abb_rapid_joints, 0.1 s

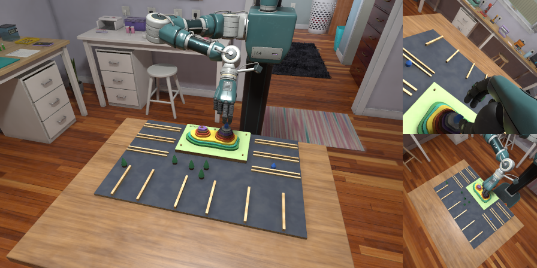R joints 100 51 -108 131 45 -74 88, 484 -102 144, 7 -2 -100, 100 3 7, 28, tips 15 26 124, 24 70 125, 6 69 125, -10 40 65, -21 39 59. Torso joints 615. Camera 1282 -30 667, -78 -17 -60, -21 98 0
MoveAbsJ [100.1,51.0,-108.4,131.3,45.3,-74.0,88.4], vmax, fine, tool0;
g_MoveTo 27.9;
Set_thumb [15.3,26.4,123.9];
Set_index [23.6,70.1,125.2];
Set_middle [6.2,68.7,124.8];
Set_ring [-9.7,40.4,65.5];
Set_little [-20.9,38.8,59.2];
Set_torso [615.4];

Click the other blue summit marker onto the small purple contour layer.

MoveAbsJ [99.9,50.1,-108.1,129.8,45.7,-70.9,85.0], vmax, fine, tool0;
g_MoveTo 22.9;
Set_thumb [15.3,31.4,122.9];
Set_index [23.6,67.1,124.2];
Set_middle [6.2,65.7,123.8];
Set_ring [-9.7,40.4,64.5];
Set_little [-20.9,39.8,58.2];
